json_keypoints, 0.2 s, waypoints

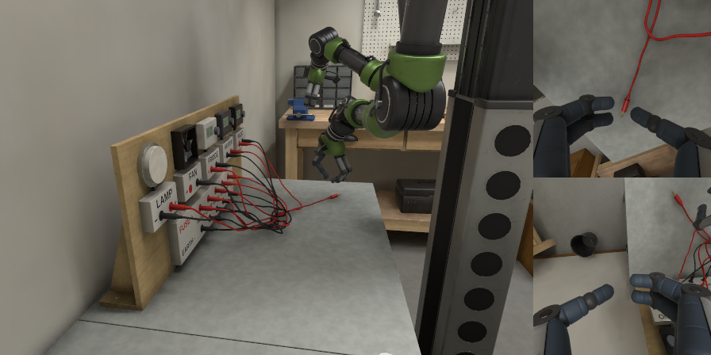R 314 -432 1072, 21 0 -98, -1 100 0, 20, tips 0 -19 130, 12 18 131, -12 18 131. L 225 -201 874, -2 -3 -100, 81 -58 0, 20, tips 0 19 129, 12 -18 131, -12 -18 131. Base. Camera 225 874 1252, 18 -93 -33, -98 -18 -2
{"right": {"points": [288.7, -432.5, 1189.6, 313.6, -451.9, 1072.1, 313.4, -412.3, 1072.3], "thumb": [0.0, -18.8, 129.5], "index": [11.5, 17.8, 130.8], "middle": [-11.5, 18.1, 130.7]}, "left": {"points": [227.5, -197.0, 994.3, 241.2, -212.7, 874.5, 209.1, -189.6, 874.3], "thumb": [0.0, 18.8, 129.1], "index": [11.5, -17.8, 130.8], "middle": [-11.5, -17.9, 131.1]}, "base": [0.0, 0.0, 0.000]}

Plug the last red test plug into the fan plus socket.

{"right": {"points": [288.7, -432.6, 1189.5, 313.6, -452.0, 1072.1, 313.4, -412.3, 1072.2], "thumb": [0.0, -18.9, 129.6], "index": [11.5, 17.8, 130.9], "middle": [-11.5, 17.7, 130.6]}, "left": {"points": [217.1, -223.5, 974.6, 230.1, -244.1, 855.5, 201.9, -216.7, 854.2], "thumb": [0.0, 18.5, 129.0], "index": [11.5, -17.1, 130.6], "middle": [-11.5, -18.0, 131.0]}}
